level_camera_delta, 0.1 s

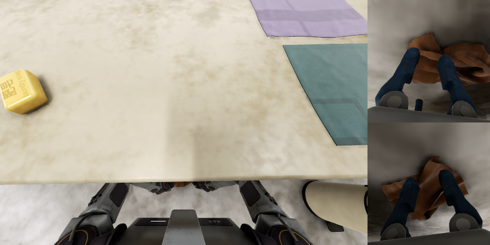R 89 968 -70, -24 97 5, -16 1 -99, 26. L -89 968 -87, 24 97 2, -10 0 99, 24. Base. Head 0 69. Camera 1036, 0 93 36, 100 0 0

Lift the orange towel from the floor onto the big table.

R492501496500500500500 L492500496500500500500 B499502500 E500500
